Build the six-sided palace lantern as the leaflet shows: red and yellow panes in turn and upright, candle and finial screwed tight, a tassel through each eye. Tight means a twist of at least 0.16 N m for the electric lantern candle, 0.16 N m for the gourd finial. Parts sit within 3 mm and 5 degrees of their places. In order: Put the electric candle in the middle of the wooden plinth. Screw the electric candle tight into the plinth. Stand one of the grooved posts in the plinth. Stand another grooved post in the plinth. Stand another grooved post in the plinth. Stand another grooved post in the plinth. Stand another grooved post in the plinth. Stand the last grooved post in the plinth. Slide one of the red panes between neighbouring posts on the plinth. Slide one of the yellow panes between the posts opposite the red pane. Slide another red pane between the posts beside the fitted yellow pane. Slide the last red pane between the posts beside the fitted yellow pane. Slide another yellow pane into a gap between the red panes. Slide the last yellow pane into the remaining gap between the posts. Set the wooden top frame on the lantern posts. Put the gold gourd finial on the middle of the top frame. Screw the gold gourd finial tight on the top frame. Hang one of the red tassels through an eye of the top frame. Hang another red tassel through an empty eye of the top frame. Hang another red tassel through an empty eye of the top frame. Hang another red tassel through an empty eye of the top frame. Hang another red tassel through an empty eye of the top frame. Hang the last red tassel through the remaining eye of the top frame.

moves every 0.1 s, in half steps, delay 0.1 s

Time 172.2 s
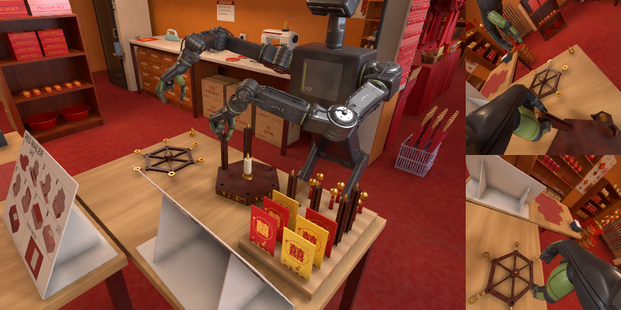C530 R444598523500600500404500472052t515513624i524581626m506580625r490540566l479539559e487555605 L493621486499600502586502448007t515469624i516439625m507455563r490458556l478459551e583593451

L504468499t500505500i500495500
L504442499t500512500i499487500m500499503r500502503l500501503
L509432494t500509500i499489500m500500505r500502506
L518438481m499500506r500500505l501503504
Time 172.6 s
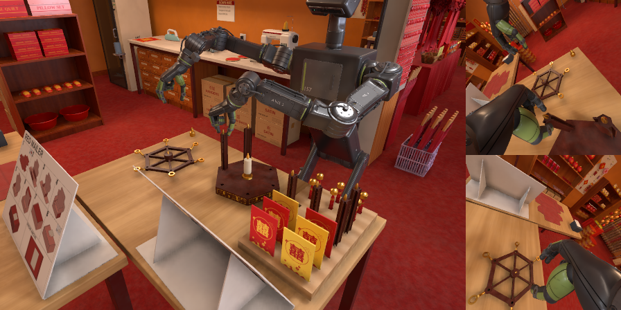C530 R444598523500600500404500472052t515513624i524581626m506580625r490540566l479539559e487555605 L494612485499600502586502448022t515479624i515428625m507455566r490460559l478459554e582588450

L533456460500504500500m499500506r500500503l501501504
L549476440500506500500m500501505r500500502l501501504
L565490421500508500500t500500501m500500502r500500502
L575498409498508498500m500500502r500500502e565506452
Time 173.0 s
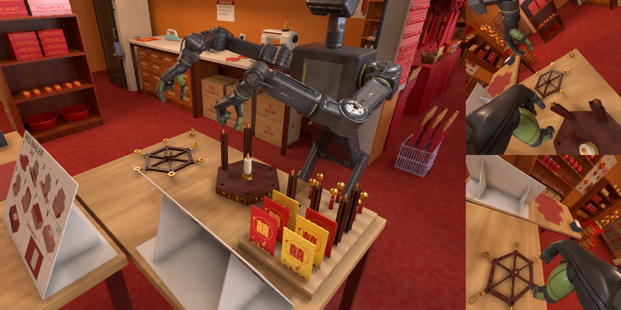C530 R444598523500600500404500472052t515513624i524581626m506580625r490540566l479539559e487554605 L503606473499600502583502445025t515480624i515426625m506456572r490460563l479461558e590587443

L581498402498510498500m500500502r500500502l500500502e571502453
L581498402500510500500r500500502l500500501
L581498402500510500500m500501501
L580500404500510498500
